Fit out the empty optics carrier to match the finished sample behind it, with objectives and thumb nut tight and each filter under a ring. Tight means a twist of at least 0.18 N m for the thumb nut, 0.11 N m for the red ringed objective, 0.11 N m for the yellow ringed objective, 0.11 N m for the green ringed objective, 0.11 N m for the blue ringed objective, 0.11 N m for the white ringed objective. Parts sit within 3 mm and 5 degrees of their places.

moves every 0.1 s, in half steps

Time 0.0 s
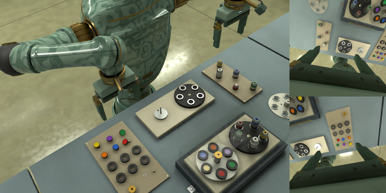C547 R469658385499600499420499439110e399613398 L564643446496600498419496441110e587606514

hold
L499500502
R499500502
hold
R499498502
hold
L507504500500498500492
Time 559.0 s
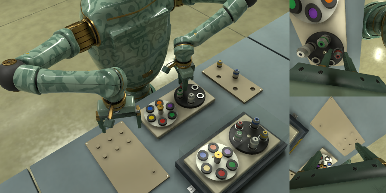C547 R466683385499600500401499487108e395625394 L522713458500600504472497596036e583627487

hold
hold
L500498500500500500493
hold
L500500500500500500493
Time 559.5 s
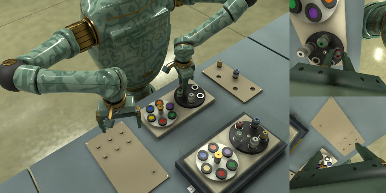C547 R466683385499600500401499487108e395625394 L522712458500600504472497596029e583627487

hold
L499500502498500499493
hold
hold
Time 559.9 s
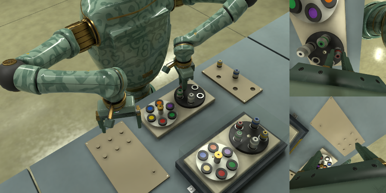C547 R466683385499600500401499487108e395625394 L522712458500600503472497596023e583627487

hold
hold
hold
hold
L500498500
hold
L500498500500500500500
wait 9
L500498500500516500500
L500498500500546500500
L500498500500570500500
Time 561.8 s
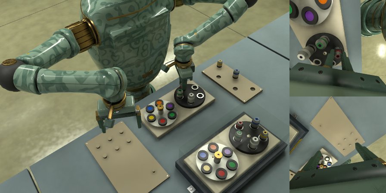C547 R466683385499600500401499487108e395625394 L522712459501600503488497599023e583628487

L499498502500578500500
L499498502500578500500
L499498502500580500500
L499498502500580500500
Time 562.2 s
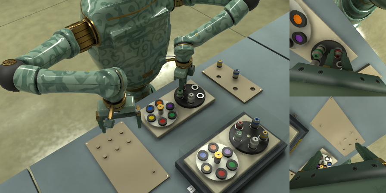C547 R466683385499600500401499487108e395625394 L522712460503600502546497589023e585632488

L499498502500578500500
L499498502500578500500
L499498502500578500500
L499498502500580500500
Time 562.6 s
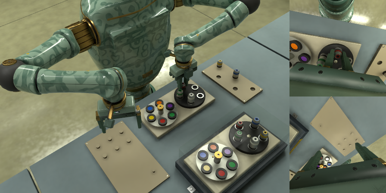C547 R466683385499600500401499487108e395625394 L523712461504600500588497548023e586636489

L499498502500580500500
L499498502500578500500
L499498502500578500500
L499498502500580500500
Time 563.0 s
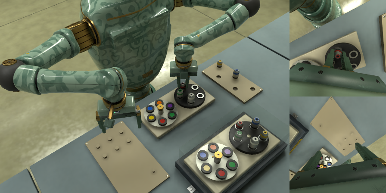C547 R466683385499600500401499487108e395625394 L524712462503600498599497490023e587640490

L499498502500580500500
L499498502498578499500
L499498502498578499500
L500498500500580500500
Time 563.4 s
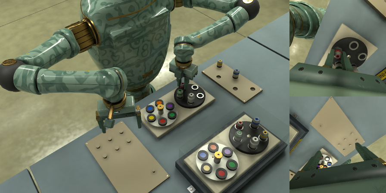C547 R466683385499600500401499487108e395625394 L526713462502600496577496436023e588644491

L500500500500580500500
L500500500500578500500
L500500500500562500500
L500500500500532500500
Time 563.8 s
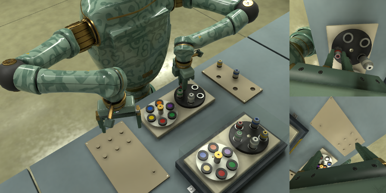C547 R466683385499600500401499487108e395625394 L527713461500600496531496405023e588648492

hold
hold
L500500500500500500514
hold
